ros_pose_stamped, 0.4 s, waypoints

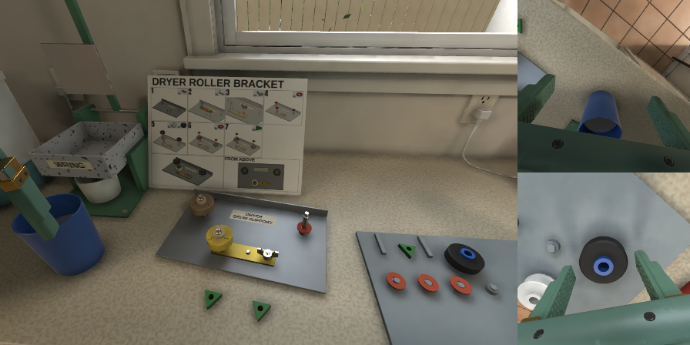R 212 -656 949, 0 0 -100, 43 -90 0, 72. L 416 201 1125, 0 0 -100, 0 100 0, 110. Base. Head -18 36. Camera 173 -27 1330, 77 -25 -59, -31 -95 0
right_pose: {position: {x: 0.2123, y: -0.6561, z: 0.9487}, orientation: {x: -0.975, y: -0.222, z: -0.002, w: 0.001}}
right_gripper: {position: 0.0716}
left_pose: {position: {x: 0.4164, y: 0.2012, z: 1.1254}, orientation: {x: 0.000, y: -1.000, z: 0.000, w: 0.000}}
left_gripper: {position: 0.1100}
base: {forward: 0.0000, left: 0.0000, turn_left: 0.000}
head: {pan: -0.315, tilt: 0.629}

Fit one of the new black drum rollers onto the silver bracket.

right_pose: {position: {x: 0.2119, y: -0.6575, z: 0.9312}, orientation: {x: -0.975, y: -0.222, z: -0.002, w: 0.000}}
left_pose: {position: {x: 0.4165, y: 0.2012, z: 1.1253}, orientation: {x: 0.000, y: -1.000, z: 0.000, w: 0.000}}
